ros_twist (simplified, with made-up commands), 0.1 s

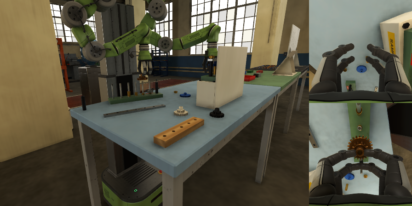R 132 16 999, 0 0 -100, -93 38 0, 12, tips 18 -14 131, 18 14 130, -18 4 130, -18 -6 129. L 364 397 1005, 0 0 -100, 92 -38 0, 30, tips 18 23 147, 18 -23 147, -18 -23 147, -18 23 147. Base. Camera 903 -686 1118, -68 68 -27, 71 70 -3

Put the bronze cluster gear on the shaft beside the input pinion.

right_twist: {linear: {x: -0.002, y: -0.001, z: -0.025}, angular: {x: 0.00, y: 0.00, z: 0.00}}
right_gripper: {position: 0.000}
right_thumb: {thumb_x: 0.000, thumb_y: 0.000, thumb_z: 0.000}
right_index: {index_x: 0.000, index_y: 0.000, index_z: 0.000}
right_middle: {middle_x: 0.000, middle_y: 0.000, middle_z: 0.000}
right_ring: {ring_x: 0.000, ring_y: 0.000, ring_z: 0.000}
left_twist: {linear: {x: 0.000, y: 0.000, z: 0.000}, angular: {x: 0.00, y: 0.00, z: 0.00}}
left_gripper: {position: 0.030}
left_thumb: {thumb_x: 0.000, thumb_y: 0.000, thumb_z: 0.000}
left_index: {index_x: 0.000, index_y: 0.000, index_z: 0.000}
left_middle: {middle_x: 0.000, middle_y: 0.000, middle_z: 0.000}
left_ring: {ring_x: 0.000, ring_y: 0.000, ring_z: 0.000}
cmd_vel: {linear: {x: 0.000, y: 0.000}, angular: {z: 0.00}}
